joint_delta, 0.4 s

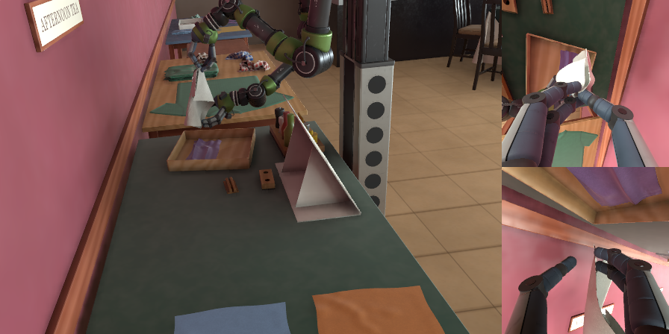R joints -23 -18 78 -125 -38 16, 487 -93 154, 81 46 -36, -57 76 -31, 26, tips 0 -22 145, 12 21 147, -12 21 147. L joints -43 2 122 -35 -77 -146, 475 -26 372, 29 -1 -96, 96 -3 29, 0, tips 0 -2 143, 12 -14 144, -12 -4 147. Torso joints 840. Base. Camera 460 1632 743, -8 -90 -42, -99 12 -7

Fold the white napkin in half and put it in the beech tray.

R516524478485513509499t500500500i500500500m500500500 Lt500489494i500503499m500515493 B500500500
